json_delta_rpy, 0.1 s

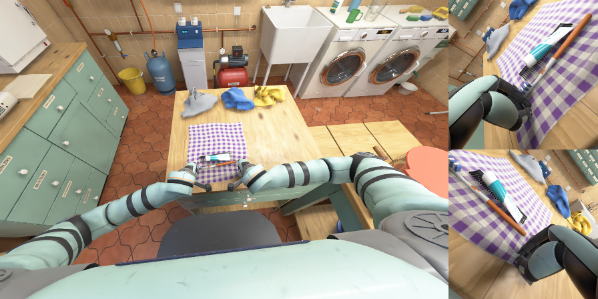R 341 -108 831, 0 0 -100, 100 0 0, 0, tips 13 39 99, 16 49 103, 4 49 102. L 345 89 831, 0 0 -100, -100 0 0, 0, tips 13 -39 100, 17 -50 104, 3 -51 104. Base. Head -6 54. Camera 95 -7 1424, 53 -6 -85, -10 -100 1

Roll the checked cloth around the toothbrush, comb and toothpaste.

{"right": {"position": {"x": 1.6, "y": -0.2, "z": -0.1}, "thumb": {"thumb_x": -0.1, "thumb_y": 1.9, "thumb_z": -1.5}, "index": {"index_x": -0.3, "index_y": -1.8, "index_z": -0.5}, "middle": {"middle_x": 0.0, "middle_y": -1.5, "middle_z": -0.1}}, "left": {"position": {"x": 1.3, "y": 0.3, "z": 0.3}, "grip": 0.10, "thumb": {"thumb_x": 0.0, "thumb_y": -1.4, "thumb_z": -0.3}, "index": {"index_x": -0.1, "index_y": 1.9, "index_z": 0.1}, "middle": {"middle_x": 0.0, "middle_y": 1.0, "middle_z": 0.0}}}
